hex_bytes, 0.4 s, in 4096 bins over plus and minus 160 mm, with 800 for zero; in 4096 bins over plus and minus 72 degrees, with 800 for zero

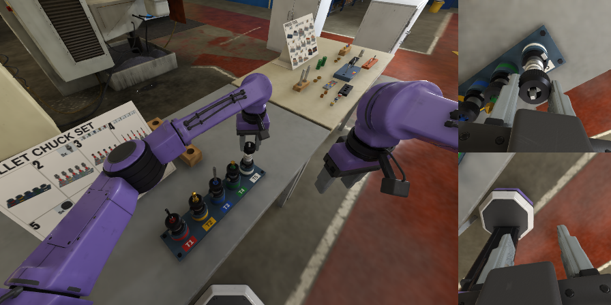R 247 370 228, 0 100 1, 98 0 19, 59. L 70 455 429, 0 100 0, 100 0 3, 40. Base. Head 0 49. Camera 1473, 0 75 66, 100 0 0

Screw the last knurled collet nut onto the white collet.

8008008008008008005EB7FF80587A800800800ADB800800800800800
